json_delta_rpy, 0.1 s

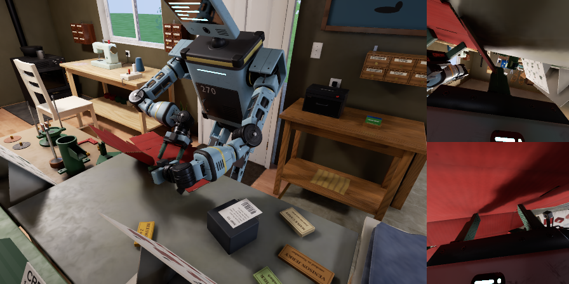R 468 -10 818, 75 12 -65, -16 99 0, 83. L 604 38 860, -10 -94 -32, 99 -11 1, 0. Base. Camera 1112 695 1424, -72 -50 -48, -58 81 2

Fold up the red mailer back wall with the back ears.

{"left": {"position": {"x": -3.4, "y": 1.1, "z": 4.8}, "rotation": {"roll": -0.3, "pitch": -3.3, "yaw": -0.6}}}
